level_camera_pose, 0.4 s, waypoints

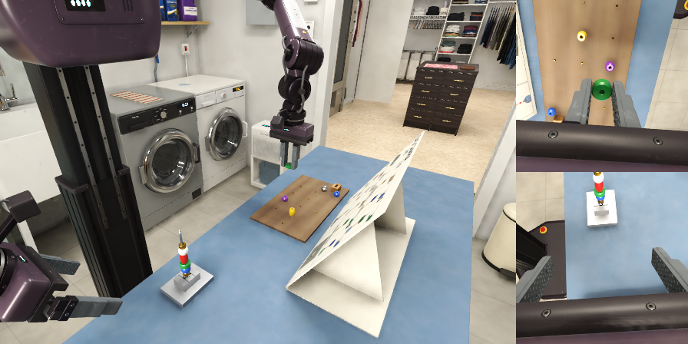R -250 349 299, 39 74 55, 81 0 -58, 110. L 91 359 735, 0 100 0, -81 0 58, 22. Base. Camera 510, 0 47 88, 100 0 0
R438587325539574555581500442110 L523590434500600500419500558022 B500500500

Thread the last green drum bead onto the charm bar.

L510586418499600500419500559020
